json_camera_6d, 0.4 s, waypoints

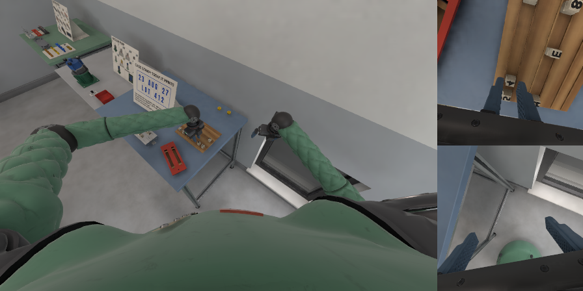R 255 -47 841, -11 27 96, 99 14 7, 110. L -133 -43 883, 0 53 85, 65 -65 40, 22. Base. Camera 798, 0 -52 -85
{"right": {"position": [0.255, -0.047, 0.841], "rotation": [0.111, -0.952, 0.286, 0.988, 0.137, 0.074], "gripper": 0.110}, "left": {"position": [-0.133, -0.043, 0.883], "rotation": [-0.761, -0.553, 0.338, 0.648, -0.647, 0.402], "gripper": 0.022}, "base": [0.000, 0.000, 0.000]}

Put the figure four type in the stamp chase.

{"right": {"position": [0.254, -0.047, 0.840], "rotation": [0.111, -0.952, 0.286, 0.988, 0.137, 0.073], "gripper": 0.110}, "left": {"position": [-0.126, -0.039, 0.887], "rotation": [-0.762, -0.552, 0.339, 0.648, -0.648, 0.401], "gripper": 0.022}, "base": [0.000, 0.000, 0.000]}
